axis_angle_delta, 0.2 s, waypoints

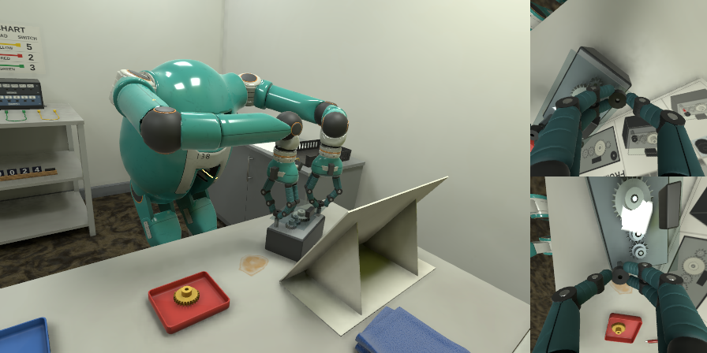R 483 -62 124, 0 -1 -100, 100 3 0, 16, tips 0 -17 144, 12 14 145, -12 17 146. L 530 89 121, -1 0 -100, 70 71 -1, 15, tips 0 17 145, 12 -14 145, -12 -16 146. Base. Camera 936 -712 519, -58 74 -35, 76 64 9

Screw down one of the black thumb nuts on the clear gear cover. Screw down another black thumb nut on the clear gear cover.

right position: 0.0 0.1 0.1; rotation: 0.00 -0.01 -1.00 29.0; gripper: 0.0; thumb: 0.0 1.2 -0.4; index: 0.0 -0.7 -0.2; middle: 0.0 -1.2 -0.4
left position: 0.0 -0.2 0.1; rotation: -0.01 -0.01 -1.00 29.0; gripper: 0.0; thumb: 0.0 -1.4 -0.5; index: 0.0 0.7 -0.2; middle: 0.0 1.0 -0.3
base: 0.0 0.0 0.0
